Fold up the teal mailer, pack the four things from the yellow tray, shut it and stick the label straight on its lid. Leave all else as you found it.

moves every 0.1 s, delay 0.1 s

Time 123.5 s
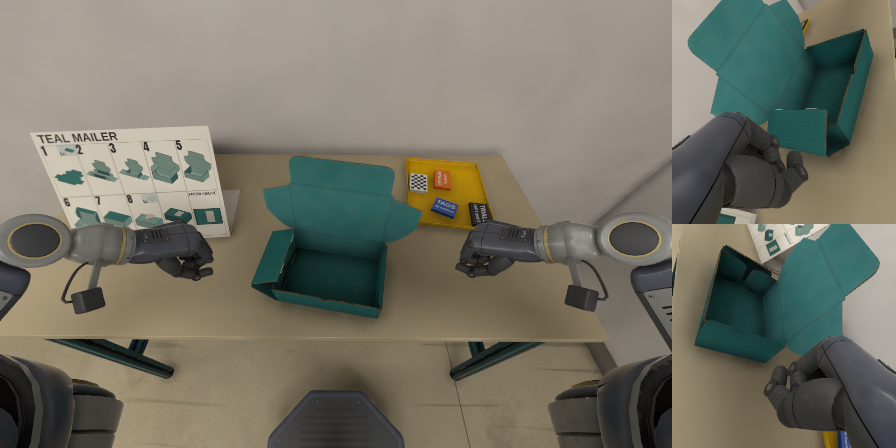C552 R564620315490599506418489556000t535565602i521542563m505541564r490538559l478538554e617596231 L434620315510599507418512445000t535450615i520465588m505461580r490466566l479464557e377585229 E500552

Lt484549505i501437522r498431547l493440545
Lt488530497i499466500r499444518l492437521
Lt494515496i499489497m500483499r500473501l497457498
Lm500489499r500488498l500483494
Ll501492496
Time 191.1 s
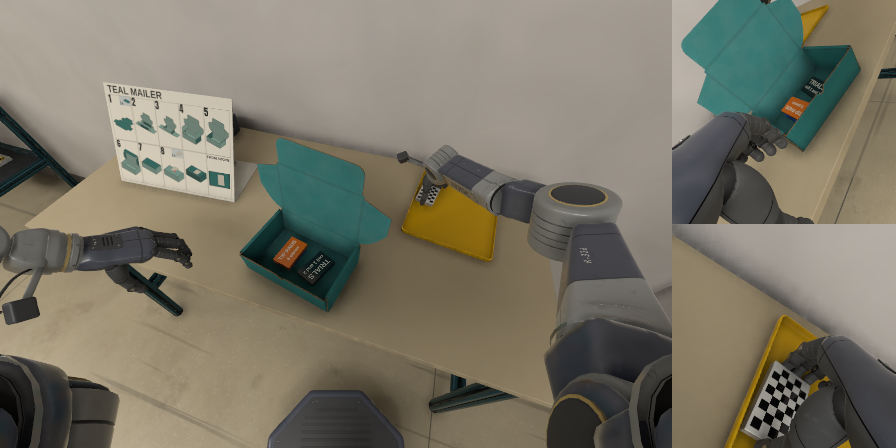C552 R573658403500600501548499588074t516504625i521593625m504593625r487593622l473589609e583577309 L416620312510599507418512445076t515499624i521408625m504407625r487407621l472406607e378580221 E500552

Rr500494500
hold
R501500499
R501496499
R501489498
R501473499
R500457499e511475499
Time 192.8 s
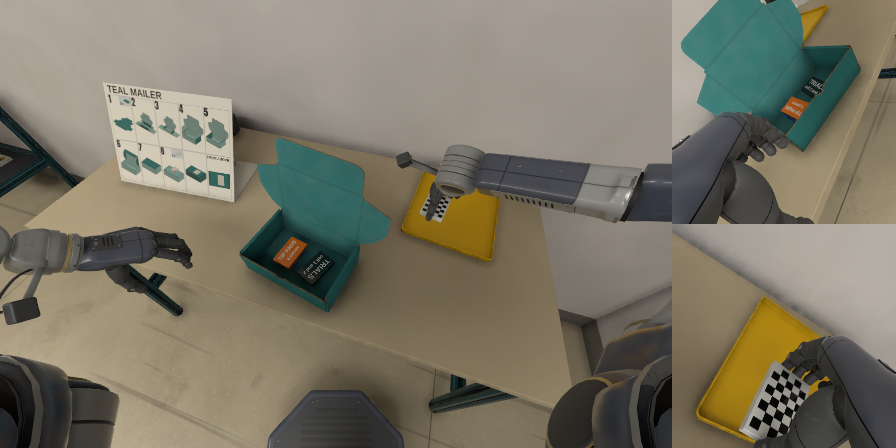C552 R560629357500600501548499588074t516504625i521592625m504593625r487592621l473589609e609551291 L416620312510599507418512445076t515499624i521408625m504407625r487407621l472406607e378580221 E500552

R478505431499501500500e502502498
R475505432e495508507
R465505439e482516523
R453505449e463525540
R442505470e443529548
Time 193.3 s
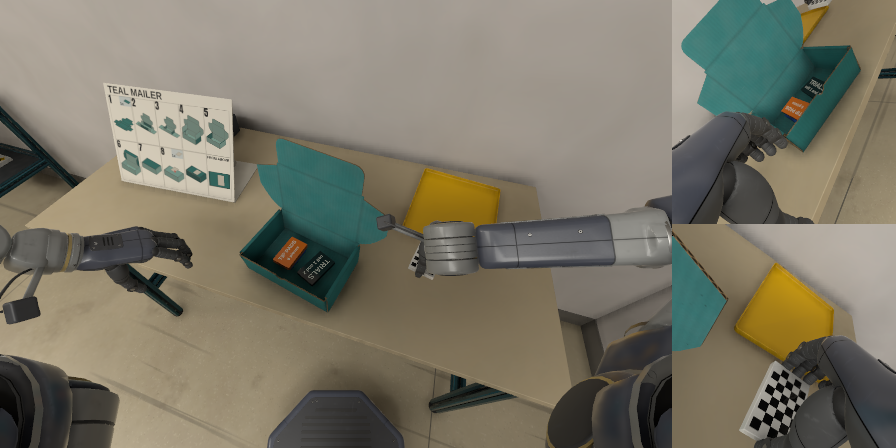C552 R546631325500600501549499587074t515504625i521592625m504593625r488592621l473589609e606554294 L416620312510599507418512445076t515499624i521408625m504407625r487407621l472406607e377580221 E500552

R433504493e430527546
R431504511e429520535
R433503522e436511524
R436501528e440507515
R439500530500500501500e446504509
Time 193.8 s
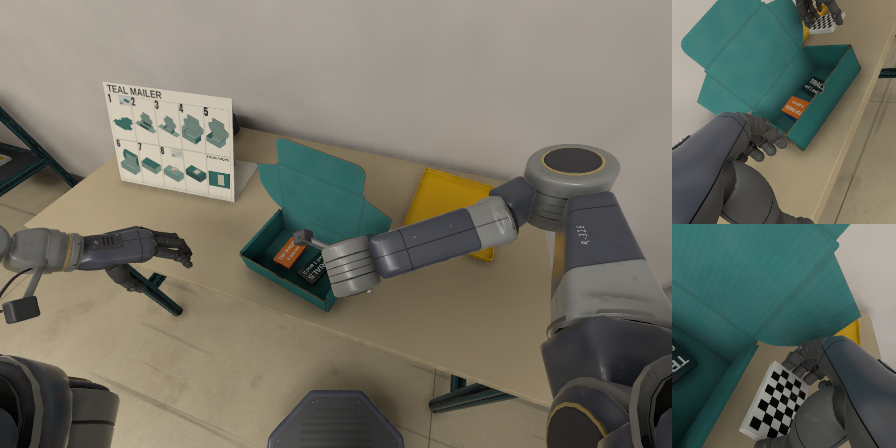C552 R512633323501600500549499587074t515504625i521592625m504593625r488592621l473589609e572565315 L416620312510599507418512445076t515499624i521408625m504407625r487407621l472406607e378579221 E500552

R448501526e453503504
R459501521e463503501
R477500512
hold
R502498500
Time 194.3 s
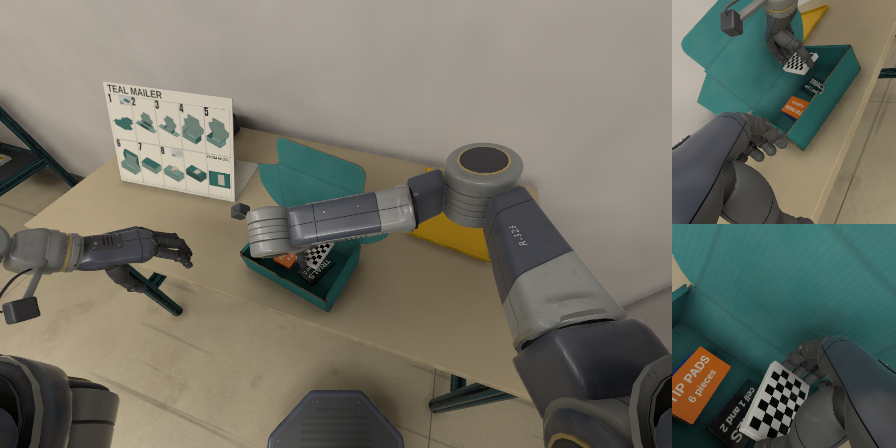C552 R486634336501600500549500587074t515504625i521592625m504593625r488592621l473589609e549568318 L416620312510599507418512445076t515499624i521408625m504407625r487407621l472406607e378579221 E500552

hold
hold
hold
hold
R503499500
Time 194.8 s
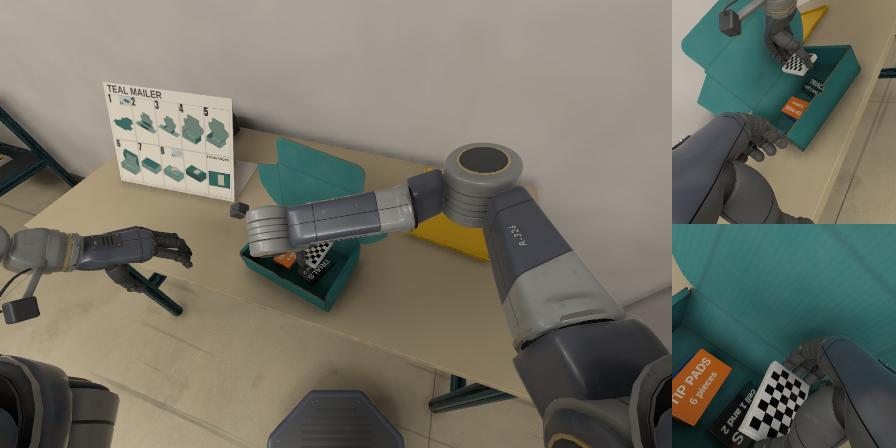C552 R486634336500600500549500587074t515504625i521592625m504593625r488592621l473589609e549567318 L416620312510599507418512445076t515499624i521408625m504407625r487407621l472406607e378579221 E500552

hold
R502499499
hold
hold
R501510499
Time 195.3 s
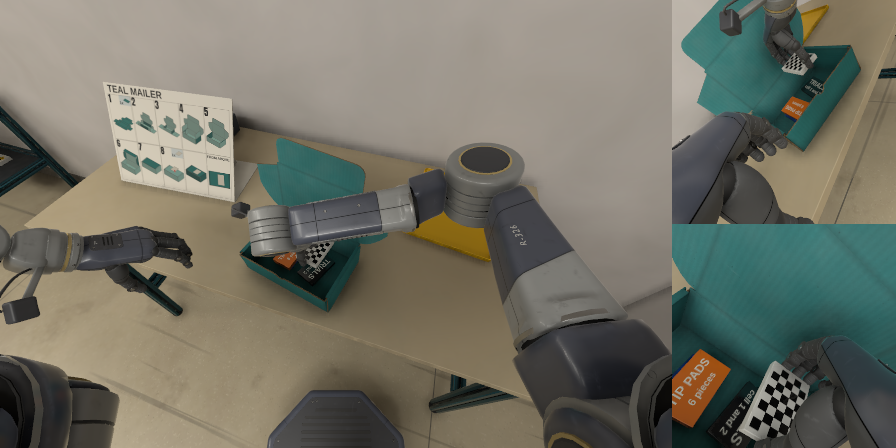C552 R486634336500600500549500587074t515504625i521592625m504593625r488592621l473589609e549567318 L416620312510599507418512445076t515499624i521408625m504407625r487407621l472406607e378579221 E500552

R501522499
R501531499e496514498
R500534499e494516497
R500529499e496514497
R501520499
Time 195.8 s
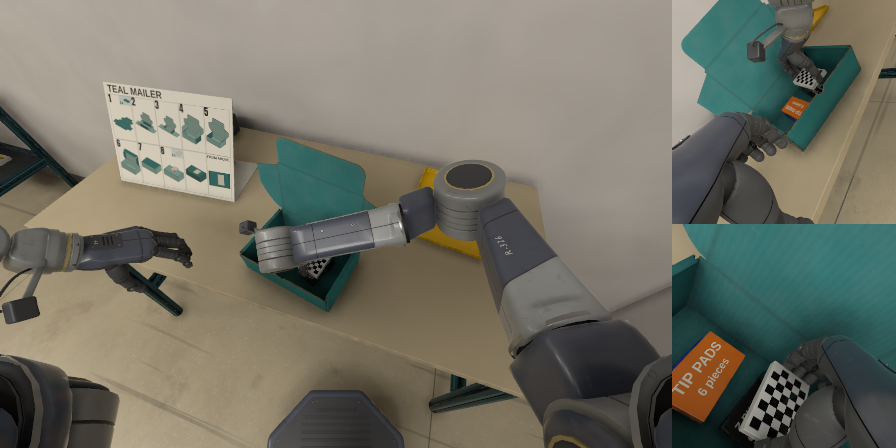C552 R486649336500600500549500587074t515504625i521592625m504593625r488592621l473589609e548574317 L416620312510599507418512445076t515499624i521408625m504407625r487407621l472406607e378579221 E500552

R501513499
R501509499t501530497i499483500m500492500r500495500
Rt500510500i500494500m500497500r500498500
R501501499t500499500i500501500m500501500r500501500l500501500
Rt500498500i500502500m500502500r500502500l500502499
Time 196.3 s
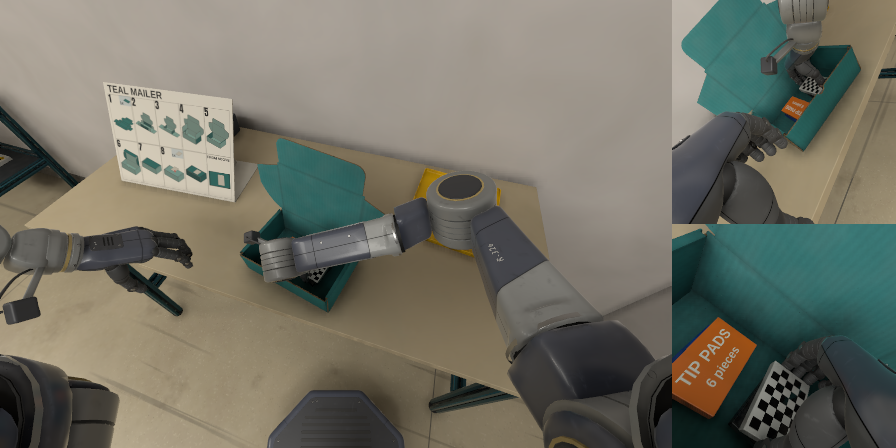C552 R486655336500600500549500587075t516502624i521593625m504593625r487593621l473589609e547578316 L416620312510599507418512445076t515499624i521408625m504407625r487407621l472406607e378580221 E500552

Rt500498500i500503500m500504500r500504500l500503499
Rt500497500i500504500m500504500r500505500l500505498
Rt500491500i500506501m500507500r500508500l500507497
Rt500493500m500504500r500505500l500508497
Rl499507497
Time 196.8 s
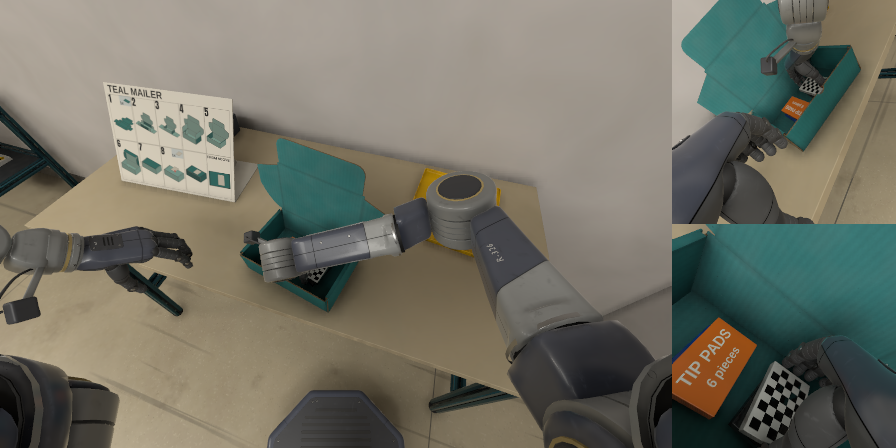C552 R486655336500600500549500587092t515494625i521601626m504600625r487601621l474593608e547578316 L416620312510599507418512445076t515499624i521408625m504407625r487407621l472406607e378580221 E500552

Ri500499500l499507497
Rl499504498
hold
hold
R501485499i500507498
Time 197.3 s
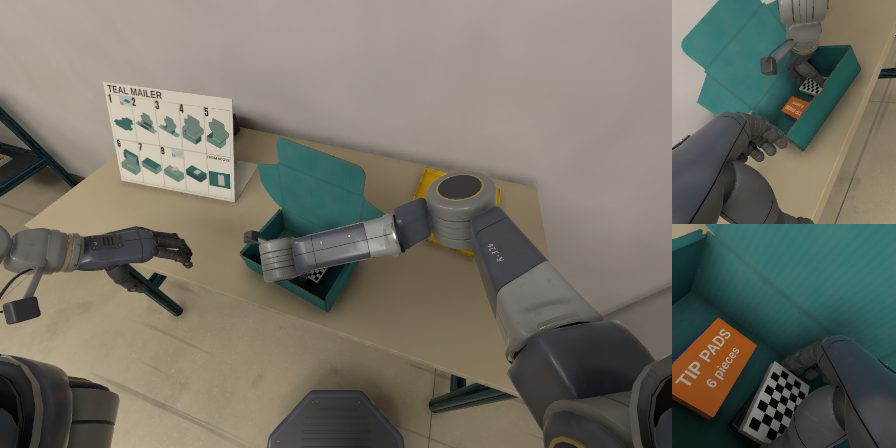C552 R486655336500600500549500587091t515493624i521597627m504601625r487601621l472600605e547578316 L416620312510599507418512445076t515499624i521408625m504407625r487407621l472406607e378580221 E500552

R501470498i500508497
R502458497499499500500i500503498e507476505
R505453492496497500500e512472505
R517463474487489500500e528481502
R529479455478480501500t499503500i500503499m500498500r500497500l500501500e546491498
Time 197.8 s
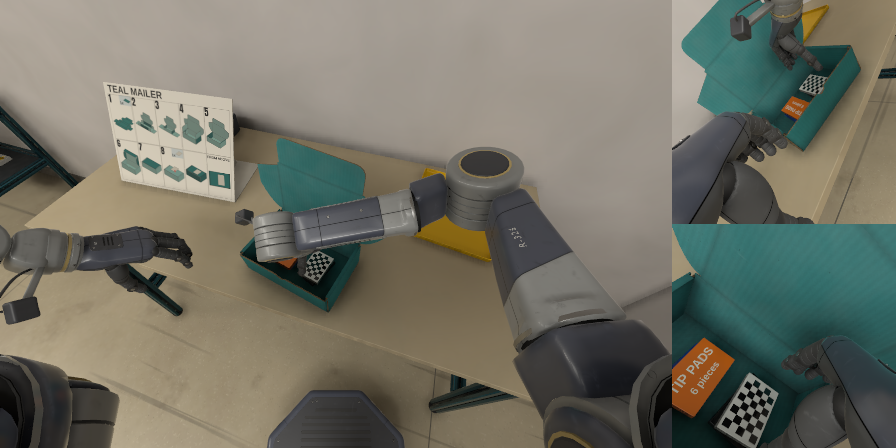C552 R488636333500600495545504589091t516492624i521597627m504601625r487602621l472600604e551569318 L416620312510599507418512445076t515499624i521408625m504407625r487407621l472406607e378580221 E500552

R537488447475474502500i500503498e557498493
R541491447476471504500i500503498l500499501e561502486
R545492452479469507500l500498501e570503476
R548491459484468510500t500503500m500497500r500497500l500497502e577504463
R549491472492470513500e580507447
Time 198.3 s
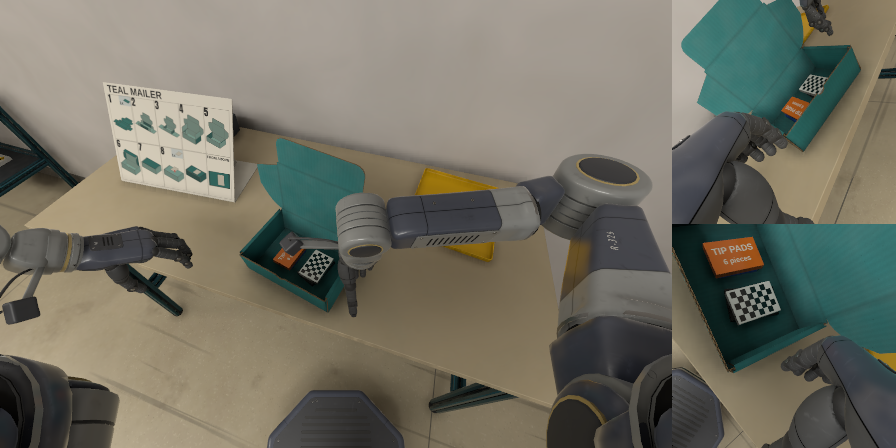C552 R510629305507590457494544590086t515496624i521595627m504599625r487599621l472599605e583567311 L416620312510599507418512445076t515499624i521408625m504407625r487407621l472406607e378579221 E500552

R548492484498473515500t500505501i500506499e574508433
R548492495504475514500t501515501i500499500m500496500e565507422
R549492504510478513500t500499500i500502499m500499501e552506413
R549492510514479512500t500498499i500499499m500498500r500498500l500499500
R549492515518481510500t500495499i500500499m500498500r500497500
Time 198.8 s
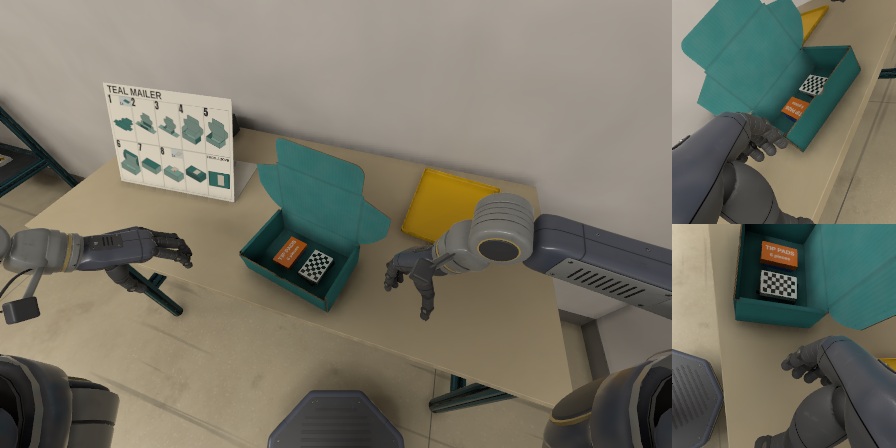C552 R536624302503594466443530576077t515504625i521597626m504595625r487596621l473595607e620570273 L416620312510599507418512445076t515499624i521408625m504407625r487407621l472406607e377580221 E500552

R550492519521483509500i500498499
R549493520521483508500i500497500
R544494520520485507500i500496500l499503499
R535496517516489506500t500507500i500498500m500498500
R519498508509494503500t499500500i500501500m501500500 L500500499
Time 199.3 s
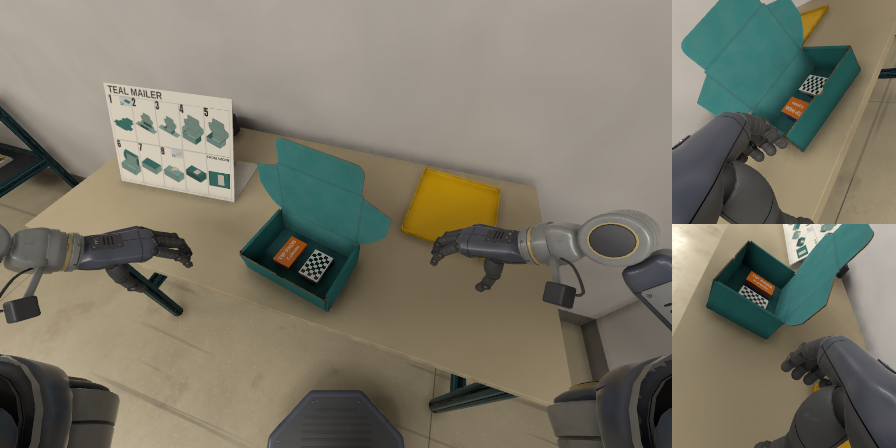C552 R561621314491600503420492559076t515501625i521593626m504592625r487593621l473592608e623582233 L416620312510599507418512445076t515499624i521408625m504407625r487407621l472406607e377580222 E500552

Rt500499500i501500500
R500500499m500501500
hold
B500501499
B499507494
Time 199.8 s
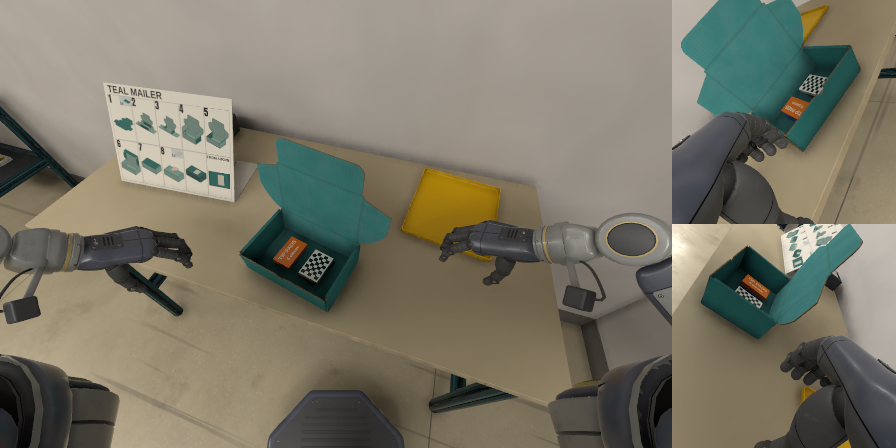C552 R564620315490599507418488556075t515502625i521593626m504592625r487593621l473594608e621586230 L416620312510599507418512445076t515499624i521408625m504407625r487407621l472406607e378580221 E500552

B498517485
B498527476
B498537468
B497545460
B496552454
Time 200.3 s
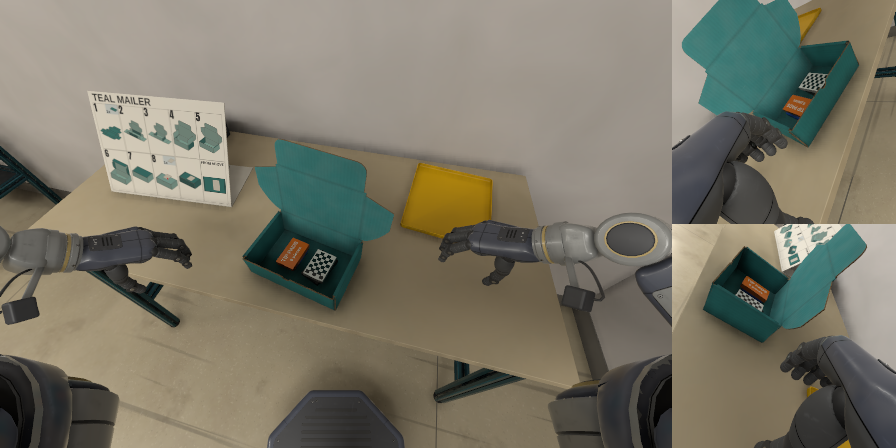C552 R563621315490599507418488556075t515502625i521593626m504592625r487593621l473594608e622586232 L415620312510599507418512445076t515499624i521408625m504407625r487407621l472406607e379580220 E500552

B496557449
B497560446
B497562444
B497563444
B497561445
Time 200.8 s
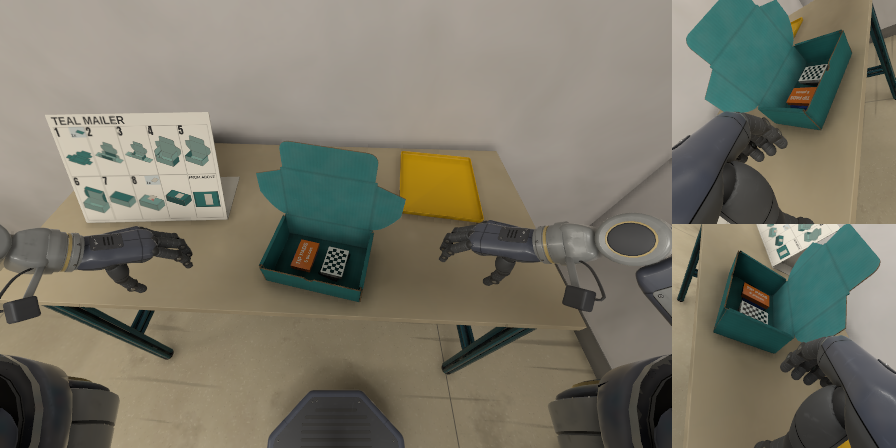C552 R564620315490599507418488556075t515502625i521593626m504592625r487593621l473594608e624586233 L415620312510599507418512445076t515499624i521408625m504407625r487407621l472406607e381580219 E500552

B497557449
B497552454
B497546459
B497537466
B498528474
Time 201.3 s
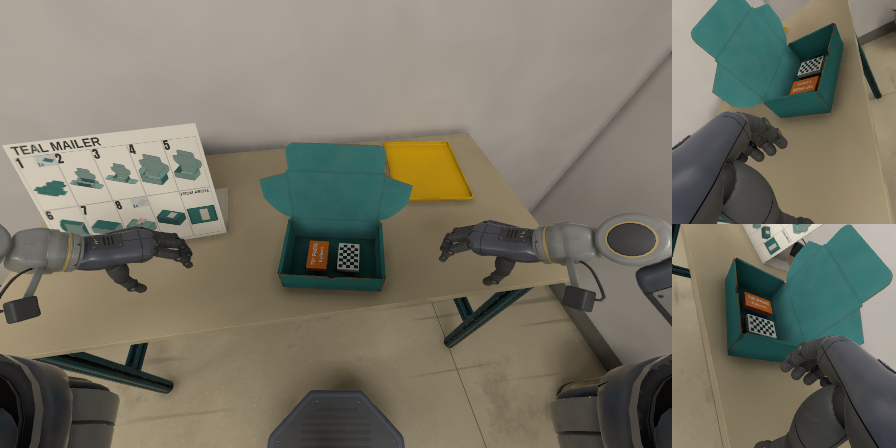C552 R564620315490599507418488556075t515502625i521593626m504592625r487593621l473594608e624586232 L416620312510599507418512445076t515499624i521408625m504407625r487407621l472406607e381580220 E500552

B498519483
hold
hold
hold
hold
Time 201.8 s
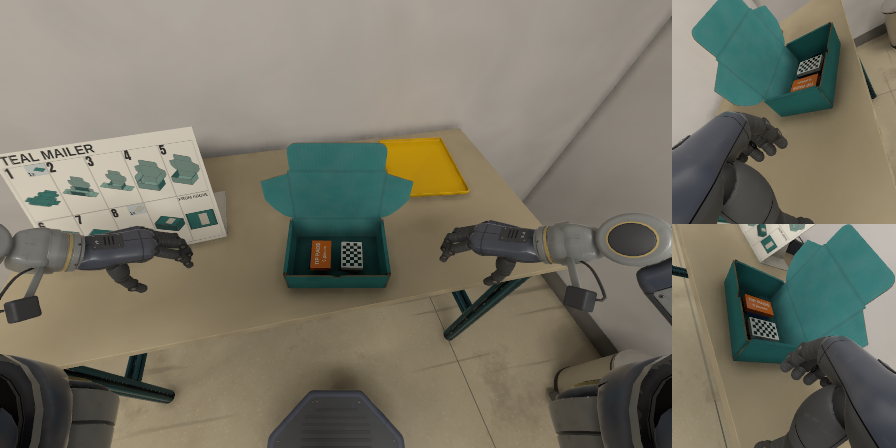C552 R564620315490599507418488556075t515502625i521593626m504592625r487593621l473594608e621586229 L416620312510599507418512445076t515499624i521408625m504407625r487407621l472406607e378580221 E500552

hold
hold
R488489508499505501500t500501500r500498500l500499501 L514503504502503500500t500498500i500501500r500504500l500504502
R478478519497510501500t500507500i499497500m500498500r500494500l500496502 L533506511503507501500t500491500i500506500m500503500r500506500l500506502
R470469529495514502500t500502500i500498500m500497500r500496500l500497501 L548509517505510501500t500497500i500504500m500504500r500504500l500502501e495507532
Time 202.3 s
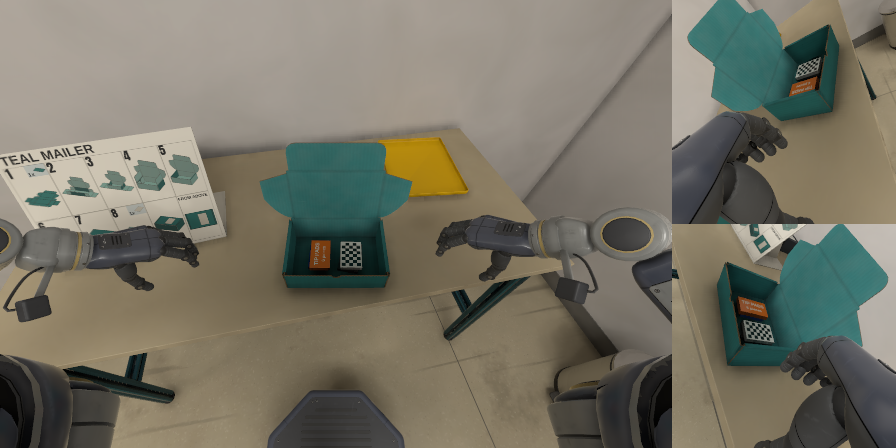C552 R561617319489599506421488560075t515502625i521592626m504592625r488592621l473593608e622585233 L420621314510599508416513448075t515498624i521409625m504407625r487410621l472408608e378581223 E500552

R463463536494517503500t500504500i500496500m500495500r500495500l500494501 L557511521506512501500t500491500i500509500m500512500r500509500l500507501e495508541
R459461537494519503500t500504500i500496500m500495500r500495500l500496500 L560512522506513501500t500489500i500513500m500512500r500513500l500512500e497509549
R458460536495519503500t500504500i500492500m500495500r500495500l499498499 L560511521506513501500i500513500m500512500r500512500l500512500e501510554
R457459535495519503500t500503500i500496500m500495500r500495500 L559511520507513501500t500490500i500512500m500512500r500512500l500510499e507510557
R457461536495520503500t500507500i500493500m500495500r500495500l499498499 L560511520507513500500t500491500i500512500m500512500r500512500l500511500e512510558
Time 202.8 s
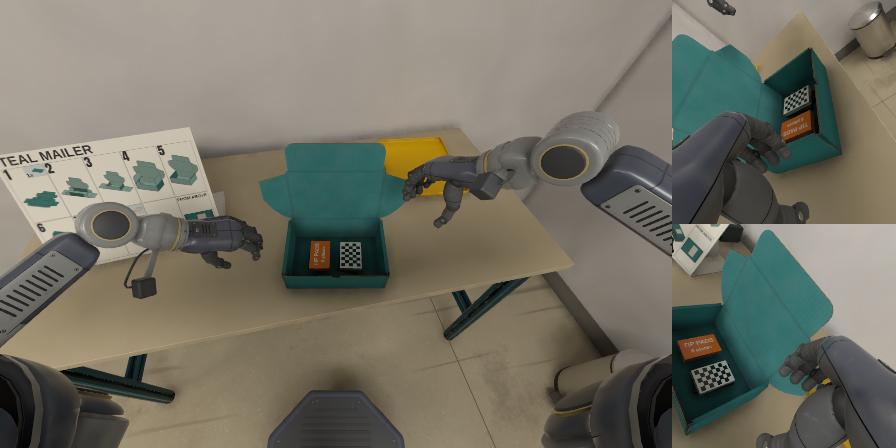C552 R539597338486599499445493583061t515509625i521584626m504585625r488584621l473584610e623565266 L452628325510598516405515471045t515484625i521425625m504423625r487425621l472423609e376585247 E500552

R456464537494520504500t500504500i500496500m500495500r500495500l500497500 L560511520507512500500t500491500i500511500m500512500r500511500l500512500e519509559
R455468539494521504500t500507500i500492500m500492500r500495500l500495500 L558511520507512501500t500497500i500505500m500505500r501505500l500505500e524508557
R454476541494522504500t500504500i500495500m500495500r500495500 L550510517506511501500t500496500i500505500m500505500r501505500l500505500e525506548
R453483541494521503500t500507500i500495500m500495500r500495500l500493500 L538507513505508500500t500496500i500505500m500505500r500504500l500505500
R459492534495518503500t500504500i500494500m500495500r500495500l500495500 L520503507t500495500r500504500
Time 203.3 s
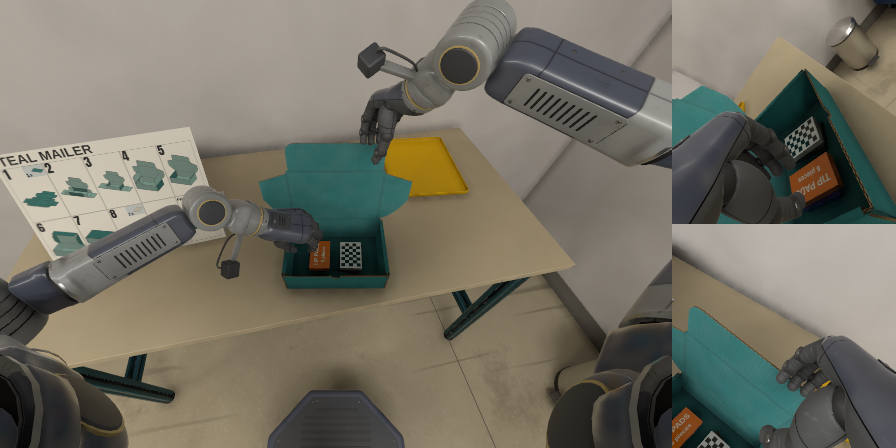C552 R513580360478597493482503598044t515517625i521576626m504576625r488576621l472579609e601543296 L482634336513596523401515494023t515474625i521438625m504436625r488438621l472435609e386589278 E500552

R468500525496515502500t500504500i500494500m500495500r500495500l500495500e459493523 L506500501t500494500i500505500m500505500r500504500l500505500
R484502513498509501500t500504500m500495500l500497500 L501499499501500500500t499494500i500505500m500505500r500504500l500505500
R496501503t500507499i500496499m500499500 Lt499494500i500505500m500505500r500505500l500505500
Rt501515497i500492498m500496499 L501499499t500494500i500506500m500505500r500505500l501506500
Rt500501500i500501500m500499500l500499500 Lt500494500i500505500m500505500r500505500
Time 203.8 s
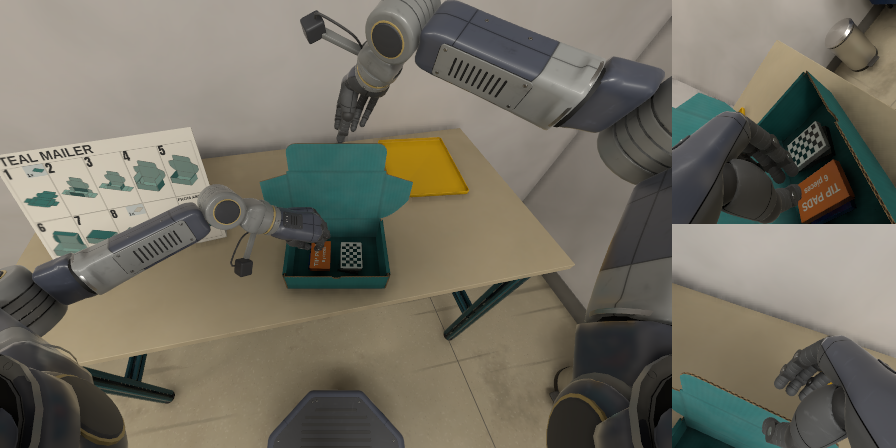C552 R502579370475596492500508600029t515525624i521568625m504570625r488570621l472573609e584539308 L486635338514596525401515497006t515466625i521445626m504444625r488445621l472443609e390590282 E500552

Ri500503501 Lt500494500m500505500
Ri500504501 Lt500494500r500502500l500501500
L499499499t501491497i499505498m501503499
L499499500t502484494i499509497m501504498
Lt503479491i499512495m501505497
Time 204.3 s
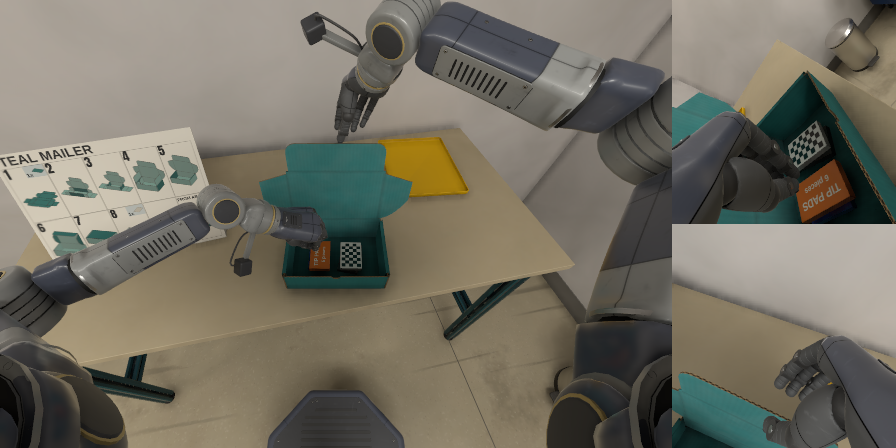C552 R502579370474596492500508600029t515525624i521569626m504569625r488570621l472572609e584539307 L486634338514596525401515497000t515458624i521449626m504450625r488449622l472447609e390590282 E500552

Lt504470485i498518492m500508496
Lt504474487i498516492m500507496
Lt504477488i497515493m501506497
Lt504481491i499513494m501505498
Lt505476487i499517492m501506496
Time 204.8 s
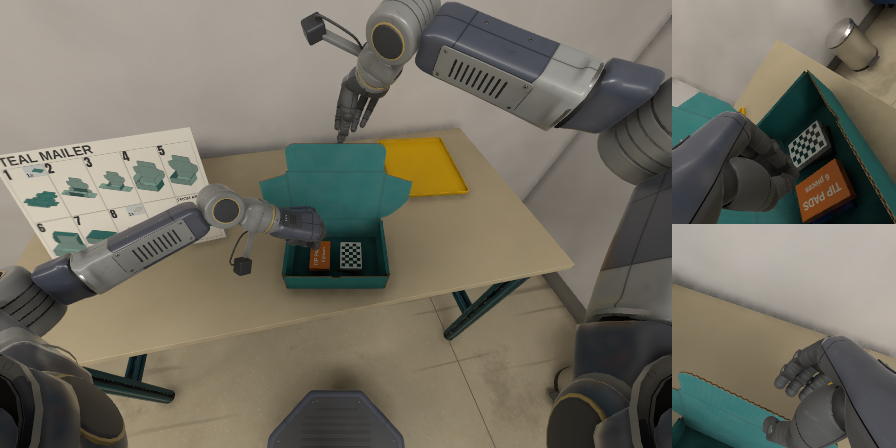C552 R502579370474596492500508600029t515525624i521569625m504569625r488570621l472572609e583539307 L485634338514596525401515497000t514453623i523449626m504451625r488449622l472447609e390590282 E500552

Lm501507496
Lt505476487i497517492m501507496
Lt507472484i500521490m501509495
L500503499i500522490
L501513501t505475486i497519491
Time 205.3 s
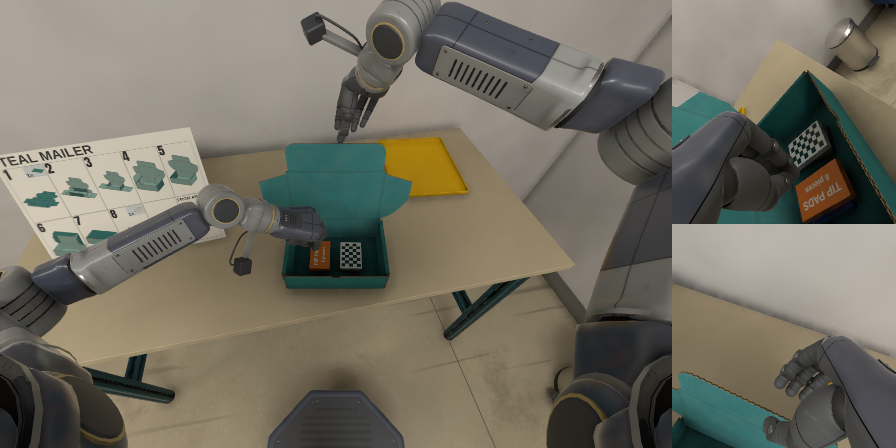C552 R502579370474596492500508600029t515525624i521569625m504569625r488570621l472572609e583539307 L485634338514596525401515497000t514451622i522449626m504450625r488449622l472447609e390590282 E500552

R501501498 L502523504t505476487m501508496
R501506498 L503530506t505478488i498517492
R502511498501500500500 L502531505t505479488e509514501
R502516497 L501523502t505479489e506509500
R502519495 L501515500t506478488e504507499
